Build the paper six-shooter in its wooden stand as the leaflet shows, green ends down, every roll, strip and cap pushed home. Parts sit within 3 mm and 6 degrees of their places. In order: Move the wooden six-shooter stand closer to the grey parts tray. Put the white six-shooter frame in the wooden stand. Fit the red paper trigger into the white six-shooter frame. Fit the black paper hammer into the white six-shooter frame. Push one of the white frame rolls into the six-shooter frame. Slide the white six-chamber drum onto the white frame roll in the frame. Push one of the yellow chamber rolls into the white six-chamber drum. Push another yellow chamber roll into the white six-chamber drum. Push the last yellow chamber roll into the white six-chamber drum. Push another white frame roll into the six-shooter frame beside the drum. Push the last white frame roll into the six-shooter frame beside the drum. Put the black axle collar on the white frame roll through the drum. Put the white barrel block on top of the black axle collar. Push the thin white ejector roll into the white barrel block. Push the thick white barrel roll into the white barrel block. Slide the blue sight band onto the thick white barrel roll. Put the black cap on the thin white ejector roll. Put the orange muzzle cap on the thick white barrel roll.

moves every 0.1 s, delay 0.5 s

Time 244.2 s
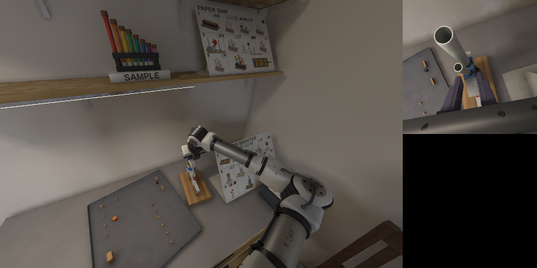C531 R483619388482587546593500537025e563580306 E500531

R456517502502508501500e469500529
R455521503502508501500
R456523505503508500500
R456527504503508500500
R457530503502508501500
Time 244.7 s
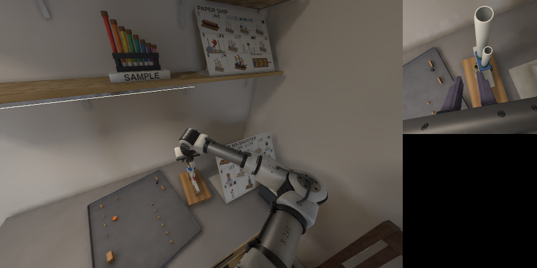C531 R474619384484586548595500531028e561578308 E500531

R459531503502508501500
R461531503502507500500
R463532503502506500500
R468532504502506500500
R479532503501504500500
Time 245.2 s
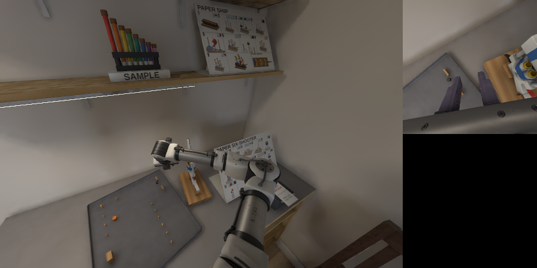C531 R450631387492584554599500516029e542581324 E500531

R488530502501502500500e485513502
R495526501
R498519500
R499510500
hold
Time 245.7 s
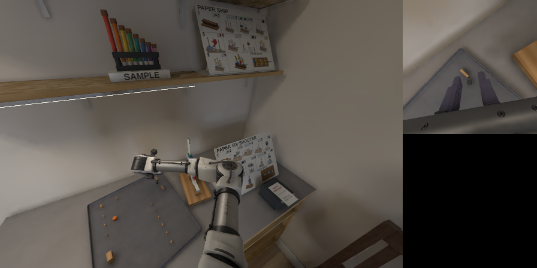C531 R430649389498582557600500504029e520591333 E500531

hold
R501508499500500501492
R502517499
R502520500
R501517500
